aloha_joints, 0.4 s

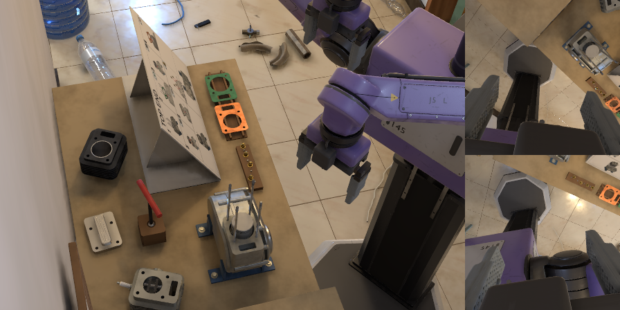R joints 158 65 88 128 90 152 -166, 204 -211 603, 0 0 -100, 0 -100 0, 94. L joints 154 -2 55 76 13 -105 87, 421 -49 566, 0 0 -100, 0 -100 0, 94. Torso joints 836. Base. Camera 1100 269 1592, -47 -37 -80, -66 75 5
[2.687, -0.028, 0.957, 1.328, 0.230, -1.841, 1.511, 1.00, 2.750, 1.127, 1.541, 2.226, 1.576, 2.648, -2.891, 1.00, 0.836, 0.000, 0.000, 0.000]

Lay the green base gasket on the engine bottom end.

[2.694, 0.016, 0.970, 1.398, 0.165, -1.759, 1.442, 1.00, 2.723, 1.140, 1.525, 2.243, 1.565, 2.609, -2.804, 1.00, 0.836, 0.000, 0.000, 0.001]
